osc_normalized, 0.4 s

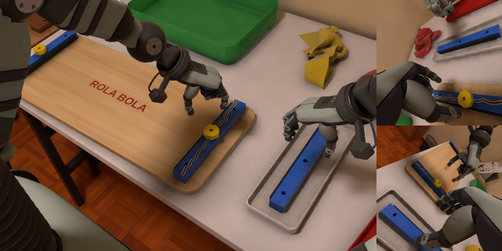R 490 -119 922, 0 1 -100, 1 100 1, 58, tips 13 4 105, 18 75 105, 3 75 105, -10 75 102. L 482 96 898, -1 0 -100, -74 67 0, 36, tips 13 -6 104, 13 -73 105, 5 -37 63, -8 -34 56. Base. Camera 39 -258 1485, 49 45 -75, 61 -79 -8

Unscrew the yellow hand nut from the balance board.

[-0.009, -0.009, 0.001, 0.002, -0.002, 0.022, -0.45, 0.000, 0.000, 0.000, 0.000, 0.000, 0.000, 0.000, 0.000, 0.000, 0.000, 0.000, 0.000, 0.018, -0.035, 0.000, 0.002, 0.004, -0.014, 0.10, 0.000, 0.000, 0.000, 0.000, 0.000, 0.000, 0.000, 0.000, 0.000, 0.000, 0.000, 0.000, 0.000, 0.000, 0.000]
